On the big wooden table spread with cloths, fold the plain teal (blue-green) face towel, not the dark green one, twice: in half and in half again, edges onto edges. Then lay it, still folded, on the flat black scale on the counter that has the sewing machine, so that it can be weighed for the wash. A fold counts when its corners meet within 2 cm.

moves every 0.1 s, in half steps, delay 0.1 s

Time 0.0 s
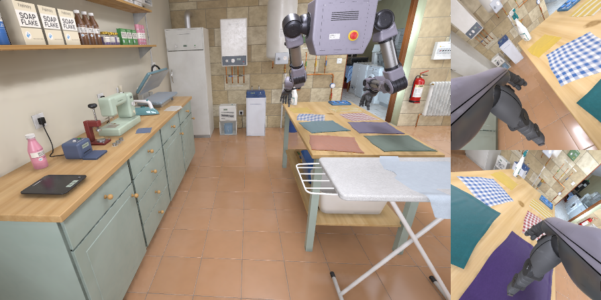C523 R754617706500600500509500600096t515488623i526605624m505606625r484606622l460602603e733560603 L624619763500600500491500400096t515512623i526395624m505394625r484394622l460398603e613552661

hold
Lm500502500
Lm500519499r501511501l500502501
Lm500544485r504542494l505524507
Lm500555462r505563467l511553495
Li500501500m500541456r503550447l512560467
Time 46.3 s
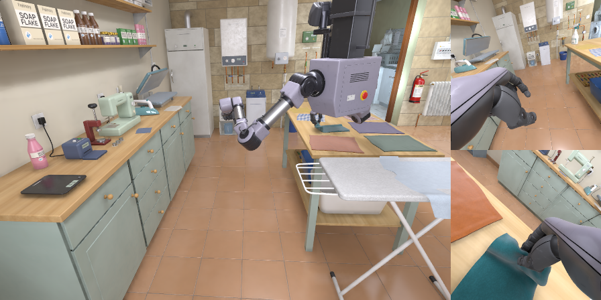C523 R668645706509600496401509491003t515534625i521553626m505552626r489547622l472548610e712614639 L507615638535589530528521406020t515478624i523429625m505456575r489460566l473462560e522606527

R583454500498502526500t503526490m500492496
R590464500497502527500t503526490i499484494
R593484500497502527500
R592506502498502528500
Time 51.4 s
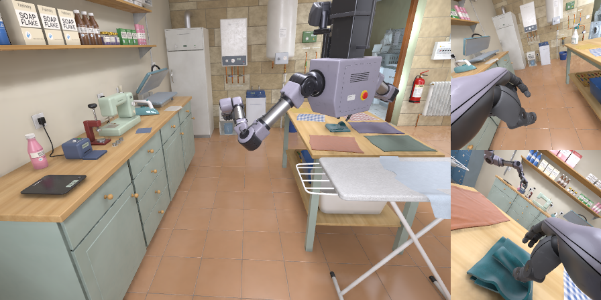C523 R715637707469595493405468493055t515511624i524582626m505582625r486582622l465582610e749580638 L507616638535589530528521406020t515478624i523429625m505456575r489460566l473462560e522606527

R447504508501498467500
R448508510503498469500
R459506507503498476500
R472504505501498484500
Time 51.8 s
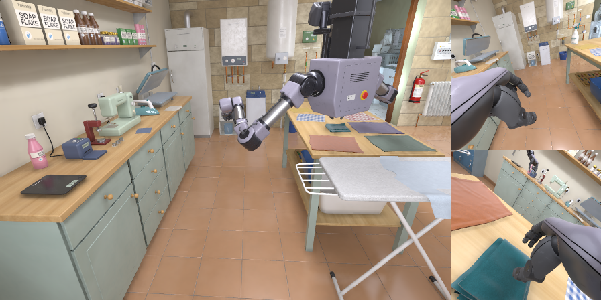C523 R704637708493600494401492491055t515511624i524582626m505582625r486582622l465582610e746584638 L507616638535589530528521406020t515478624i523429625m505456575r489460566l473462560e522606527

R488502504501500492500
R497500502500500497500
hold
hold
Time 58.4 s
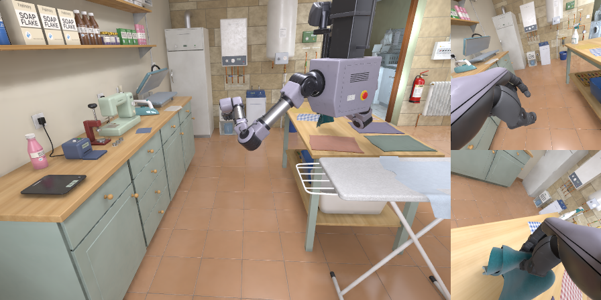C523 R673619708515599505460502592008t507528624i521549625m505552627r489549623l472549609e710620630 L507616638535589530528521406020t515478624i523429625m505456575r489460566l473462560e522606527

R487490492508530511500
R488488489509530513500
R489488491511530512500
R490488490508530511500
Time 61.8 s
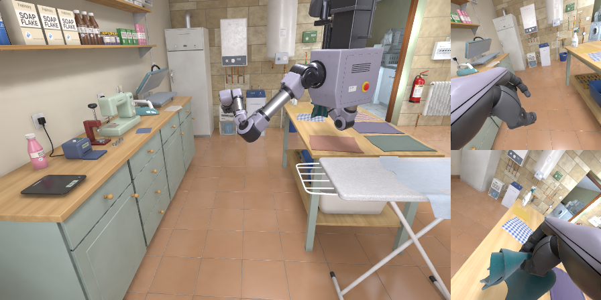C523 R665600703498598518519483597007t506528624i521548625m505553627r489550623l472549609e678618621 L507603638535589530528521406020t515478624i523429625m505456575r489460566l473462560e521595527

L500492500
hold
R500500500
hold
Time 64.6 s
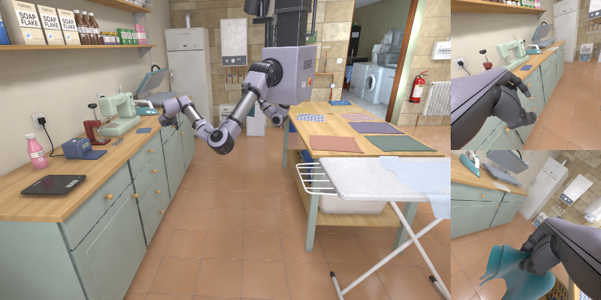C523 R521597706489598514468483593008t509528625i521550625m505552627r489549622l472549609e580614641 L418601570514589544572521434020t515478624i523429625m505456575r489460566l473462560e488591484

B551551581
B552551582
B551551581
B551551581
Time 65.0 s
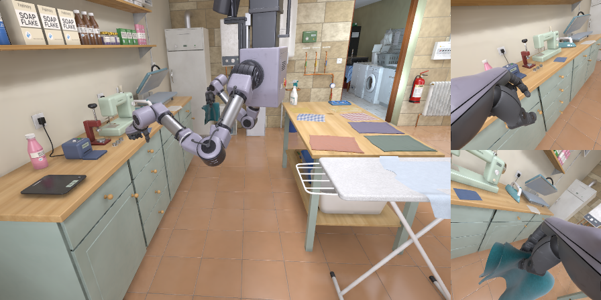C523 R456597681486598511446483582008t511528625i521551626m505552627r489548622l472549609e531614632 L391600523503589546586521454020t515478624i523429625m505456575r489460566l473462560e481591458

B551551582
B551551581
B551550580
B550549579
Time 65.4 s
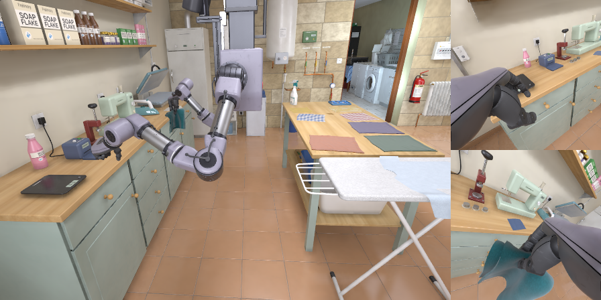C523 R401597640484598507427483566008t512528625i521551626m505552627r489547622l472549609e485614612 L377600471491589545595521477020t515478624i523429625m505456575r489460566l473462560e480591430

B548547576
B547546575
R502500499501498502500m500488494 B545544571
B544542568
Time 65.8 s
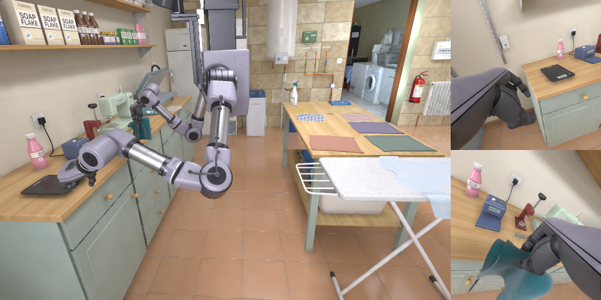C523 R359597591482598503413483547008t514528625i521551626m505552627r489546621l472549609e447614582 L376600420481589542598521500020t515478624i523429625m505456575r489460566l473462560e485591405

B542540565
B539537560
B536534556
B533531552
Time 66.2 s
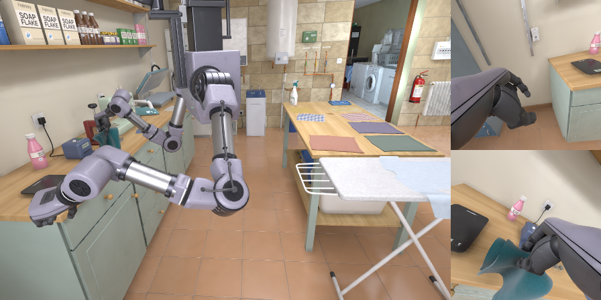C523 R335597543482598500406482529008t515528625i521552626m505551627r489546621l472549609e422614551 L384600379473589538596521519020t515478624i523429625m505456575r489460566l473462560e495591385

B530528547
B528526542
B524522536
B521518531
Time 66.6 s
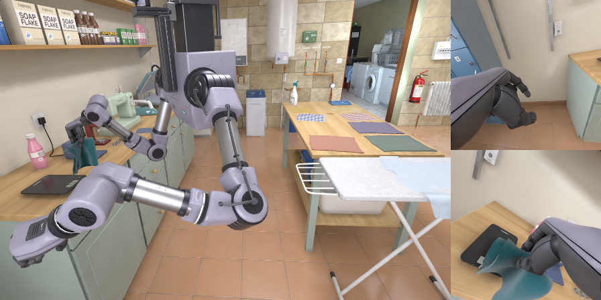C523 R323597507482598498403482515008t515528625i521552626m505551627r489545621l472549609e408614525 L395600351468589533592521532020t515478624i523429625m505456575r489460566l473462560e504591372

B516514525
B512511519
B509508513
B505504507
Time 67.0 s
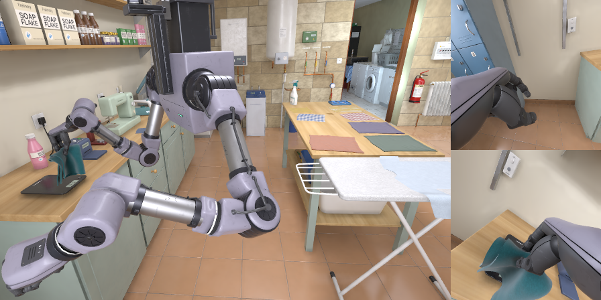C523 R319597488482598496402482508008t515528625i521552626m505551627r489545621l472549609e402614511 L402600338466589531590521539020t515478624i523429625m505456575r489460566l473462560e510591365

hold
hold
hold
R499500498499500498500
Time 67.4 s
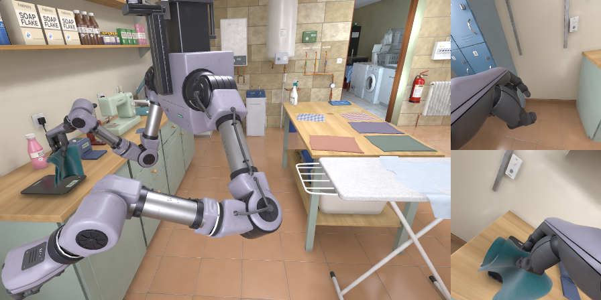C523 R319597486482598496402482508008t515528625i521552626m505551627r489545621l472549609e401614509 L402601337466589531590521539020t515478624i523429625m505456575r489460566l473462560e510591364

hold
hold
hold
hold
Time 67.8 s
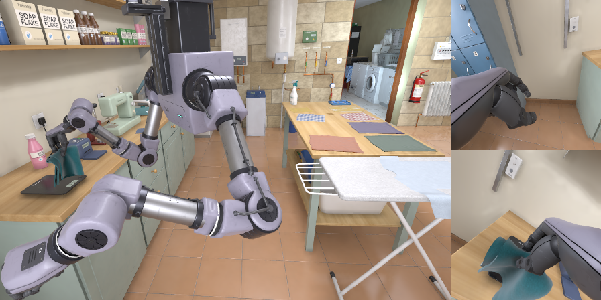C523 R319597486482598496402483508008t515528625i521552626m505551627r489545621l472549609e400614509 L402601337466589531590521539020t515478624i523429625m505456575r489460566l473462560e510591364

hold
hold
hold
hold
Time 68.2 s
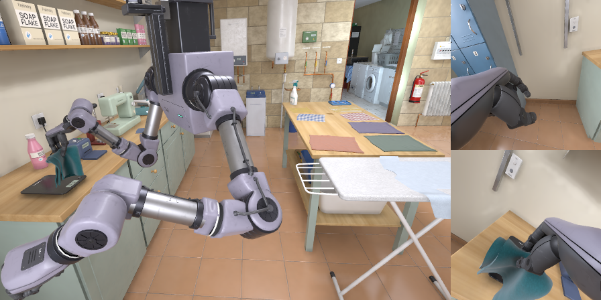C523 R319597486482598496402483508008t515528625i521552626m505551627r489545621l472549609e400614509 L402601337466589531590521539020t515478624i523429625m505456575r489460566l473462560e510591364

hold
hold
hold
hold
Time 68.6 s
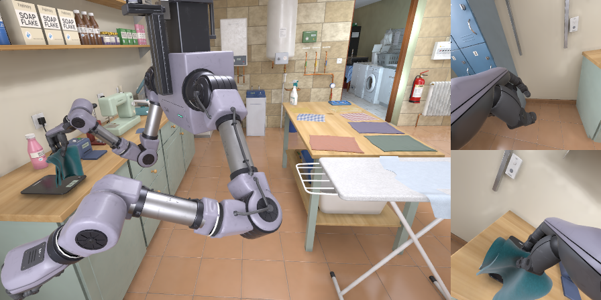C523 R319597486482598496402483508008t515528625i521552626m505551627r489545621l472549609e400614509 L402601337466589531590521539020t515478624i523429625m505456575r489460566l473462560e510591364

hold
hold
hold
hold
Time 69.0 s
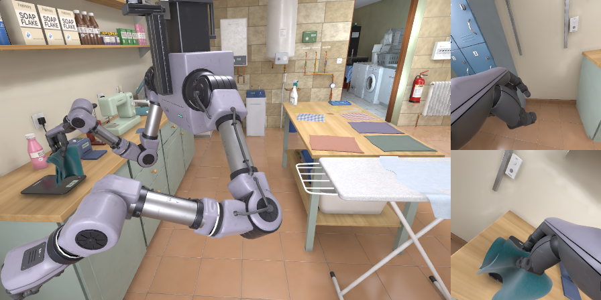C523 R319597486482598496402483508008t515528625i521552626m505551627r489545621l472549609e400614509 L402601337466589531590521539020t515478624i523429625m505456575r489460566l473462560e510591364

hold
hold
hold
hold
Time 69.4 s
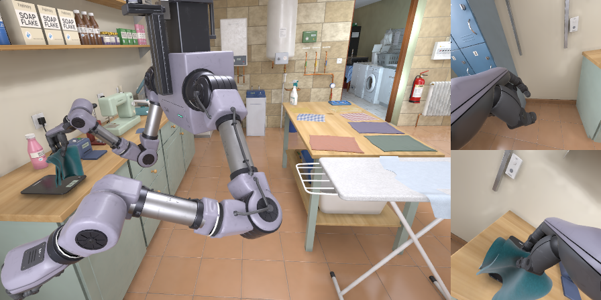C523 R319597486482598496402483508008t515528625i521552626m505551627r489545621l472549609e400614509 L402601337466589531590521539020t515478624i523429625m505456575r489460566l473462560e510591364

hold
hold
hold
hold
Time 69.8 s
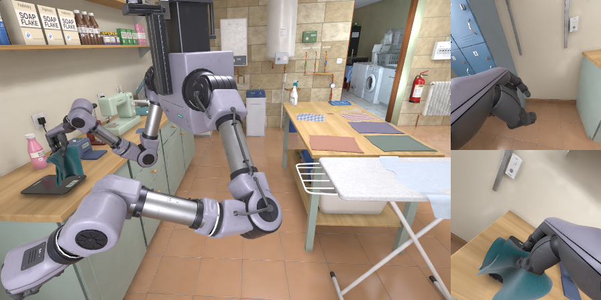C523 R319597486482598496402483508008t515528625i521552626m505551627r489545621l472549609e400614509 L402601337466589531590521539020t515478624i523429625m505456575r489460566l473462560e510591364

hold
hold
hold
hold
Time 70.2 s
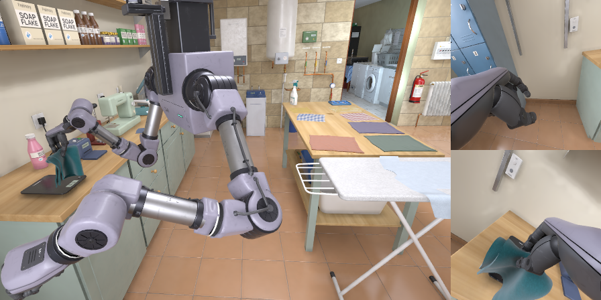C523 R319597486482598496402483508008t515528625i521552626m505551627r489545621l472549609e400614509 L402601337466589531590521539020t515478624i523429625m505456575r489460566l473462560e510591364

hold
R488514514
R472532527500502497500
R460542540
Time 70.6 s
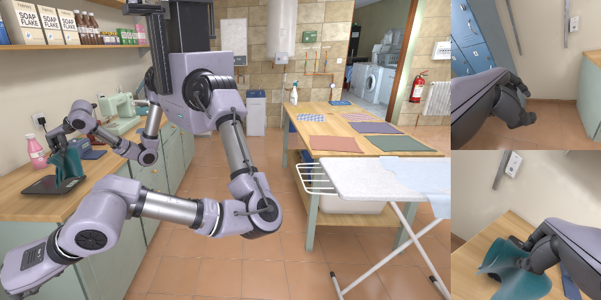C523 R317600488483598496402483508008t515528625i521552626m505551627r489545621l472549609e400614512 L402600336466589531590521539020t515478624i523429625m505456575r489460566l473462560e510591364

R455548544499502496500
R453550541498502494500
R451546535498502494500
R447540522499502488500
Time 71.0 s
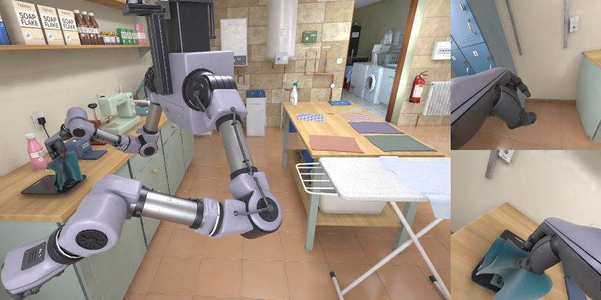C523 R307610496487599496401488510008t515528625i521552626m505551627r489545621l472549609e395611532 L402601337466589531590521539020t515478624i523429625m505456575r489460566l473462560e510591364

R443536513498500484500t503536486
R440530508497500482500
R444526507498500480500
R446528506498500480500
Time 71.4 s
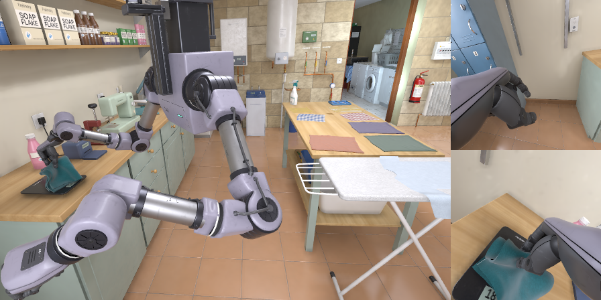C523 R294618499500600495401500511008t515528625i521551626m505551627r489545621l472549609e386606535 L402601337466589531590521539020t515478624i523429625m505456575r489460566l473462560e510591364

R446532506498500480500
R450536506497500478500
R453538503498500480500
R461538503498500484500
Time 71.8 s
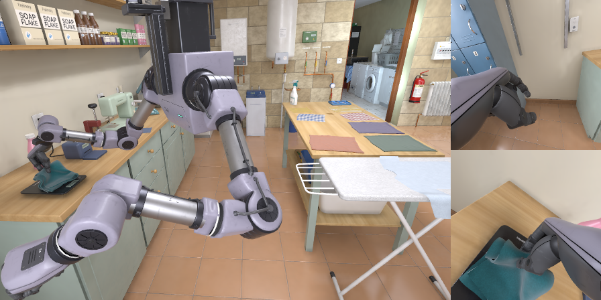C523 R283626501517598493402518511008t515528626i521551626m505550626r489545621l472549609e374600529 L402601337466589531590521539020t515478624i523429625m505456575r489460566l473462560e510591364

R468538503498500484500
R475536503500500486500
R480530502499500488500
R488518501
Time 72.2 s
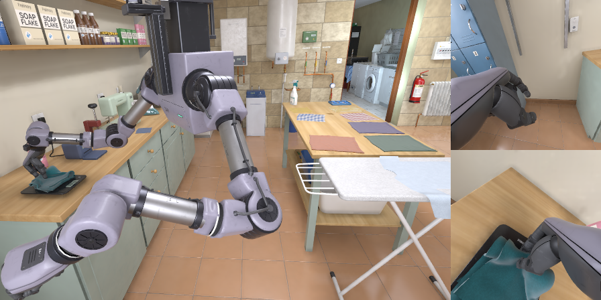C523 R277634501529595492405529510008t515527626i521551626m505550626r489545621l472549609e366594521 L402601337466589531590521539020t515478624i523429625m505456575r489460566l473462560e510591364

hold
hold
hold
hold
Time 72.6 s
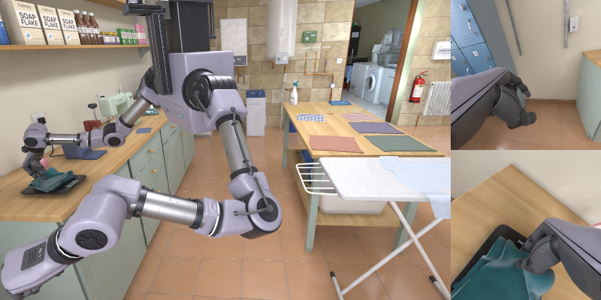C523 R276635501530595492405531510008t515527626i521551626m505550626r489545621l472549609e364592519 L402601337466589531590521539020t515478624i523429625m505456575r489460566l473462560e510591364

Rt504536487r500499500
Rt502523493i500494498m500501499r499510502l498510503
Rt501497499i502522503m500519501r498525503l495525503
Rt500479499i503536500m500536500r496541501l493535500
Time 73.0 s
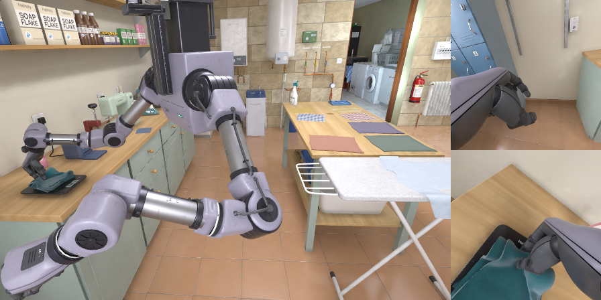C523 R276635501530595492405531510010t515528626i521553626m505553627r489550622l470555611e364592519 L402601337466589531590521539020t515478624i523429625m505456575r489460566l473462560e510591364

Rt500475499i503535498m500531499l495525498
Rt500475498i502522495m500517498l497514498
Rt500490499i501514496m500511498r499507499l498507498
Rt500499500i501508498m500509499
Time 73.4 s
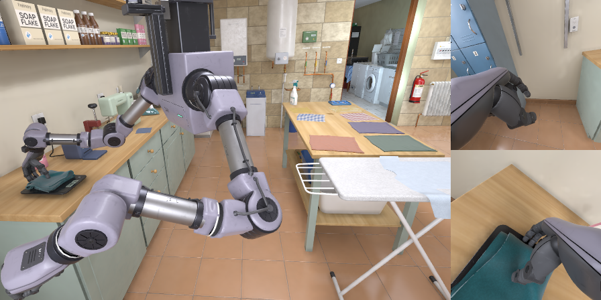C523 R276635501530595492405531510069t515502624i524588625m505584626r486587622l464586610e364592519 L402601337466589531590521539020t515478624i523429625m505456575r489460566l473462560e510591364

Rm500509499l499502499
hold
Ri500500501l499504499
Rt500501500i500499501
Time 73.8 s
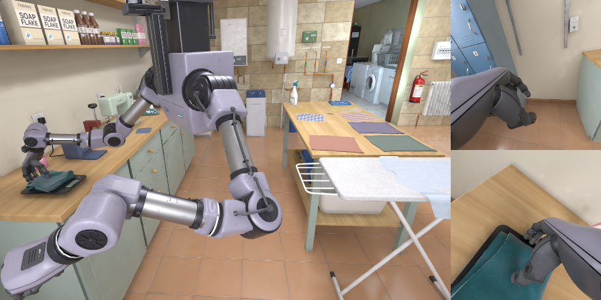C523 R276635501530595492405530510073t515503625i525594624m505590624r485589622l464585610e364592519 L402601337466589531590521539020t515478624i523429625m505456575r489460566l473462560e510591364

Ri500498501
Rm500502501
Ri500498501
Ri500497501
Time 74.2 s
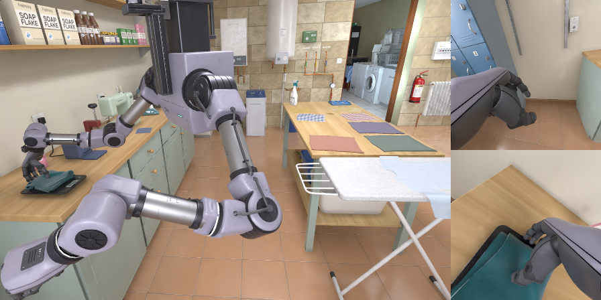C523 R276635501529595492405530510073t515504625i525592625m505592624r485589622l463589609e364592519 L402601337466589531590521539020t515478624i523429625m505456575r489460566l473462560e510591364

R503502500m500501501
R503486500i500498500
R500468500m500500501
R496450501m500498500
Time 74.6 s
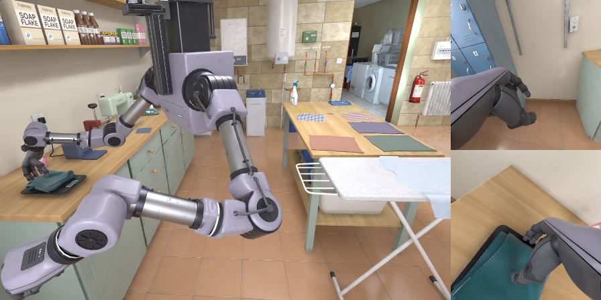C523 R276633501530595492405531510072t515504625i524589626m505593625r485589622l463589609e364592520 L402601337466589531590521539020t515478624i523429625m505456575r489460566l473462560e510591364

R500442500m500497500
R512442499500500503500
R525442497499500506500
R541440496499500508500
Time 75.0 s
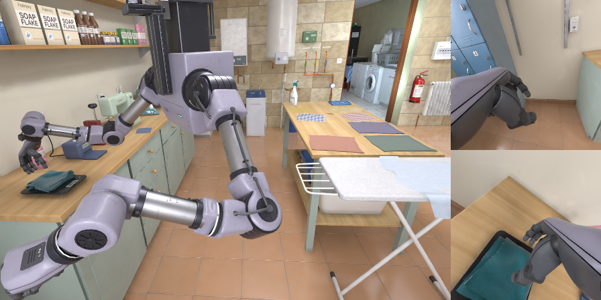C523 R278620501528596491405529510070t515504625i524589625m505590625r485589622l463589609e363590522 L402600337466589531590521539020t515478624i523429625m505456575r489460566l473462560e510591364

R553436495498500511500
R559438493498500511500
R554446494497500510500
R541458496497500507500
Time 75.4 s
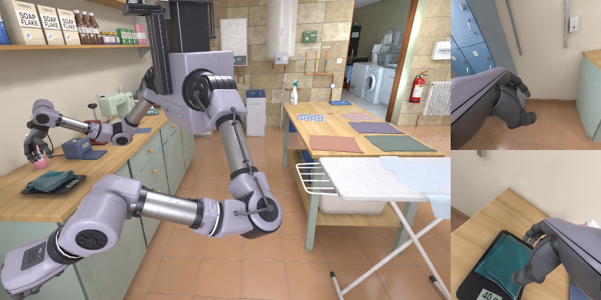C523 R289607500519598490403520510070t515504625i524589625m505590625r485589622l463589609e368594530 L402601337466589531590521539020t515478624i523429625m505456575r489460566l473462560e510591364

R528472498500500503500
R513486498
hold
R500498500
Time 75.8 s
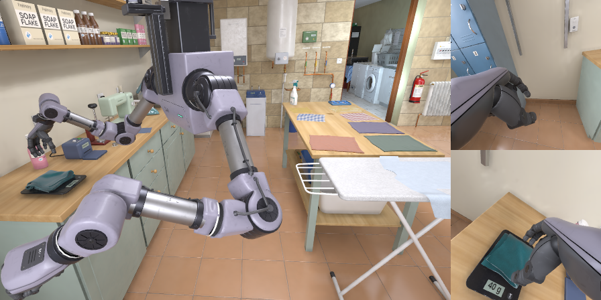C523 R294602499516598490402517510070t515504625i524589625m505590625r485589622l463589609e370595534 L402601337466589531590521539020t515478624i523429625m505456575r489460566l473462560e510591364

hold
R500500500
hold
hold
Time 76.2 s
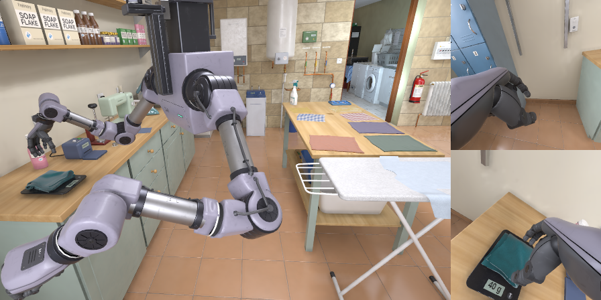C523 R294602499517598490402518510070t515504625i524589625m505590625r485589622l463589609e370595534 L402601337466589531590521539020t515478624i523429625m505456575r489460566l473462560e510591364

hold
hold
hold
hold
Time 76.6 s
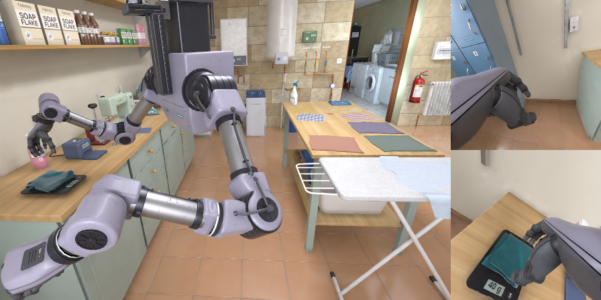C523 R294602499517598490402518510070t515504625i524589625m505590625r485589622l463589609e370595534 L402601337466589531590521539020t515478624i523429625m505456575r489460566l473462560e510591364

hold
hold
hold
hold
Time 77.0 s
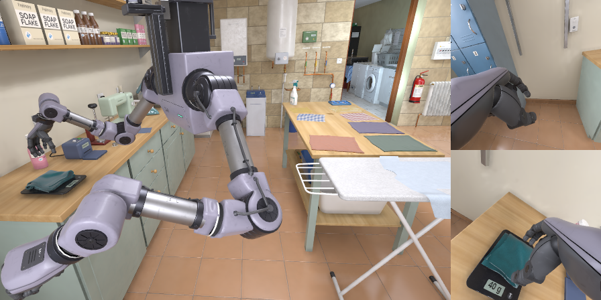C523 R294602499517598490402518510070t515504625i524589625m505590625r485589622l463589609e370595534 L402601337466589531590521539020t515478624i523429625m505456575r489460566l473462560e510591364

done
